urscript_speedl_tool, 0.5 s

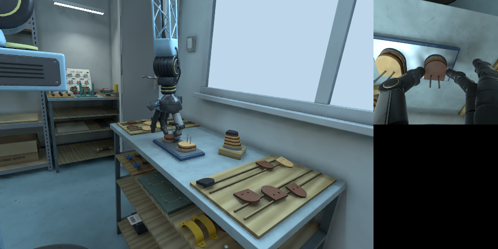R -51 255 806, 9 99 12, -67 -2 74, 50, tips 0 -38 176, 30 95 176, 0 35 177, -30 95 176. Base. Camera 307, 2 25 97, 100 -7 0

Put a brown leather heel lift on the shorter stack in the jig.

speedl(in_tool([0.001, -0.003, 0.008, 0.00, 0.00, 0.00]), a=5)
rq_move(172)
set_thumb([0.000, -0.014, 0.003])
set_index([0.000, 0.000, 0.000])
set_middle([0.000, 0.022, 0.005])
set_ring([0.000, 0.000, 0.000])
set_base([0.000, 0.000, 0.000])
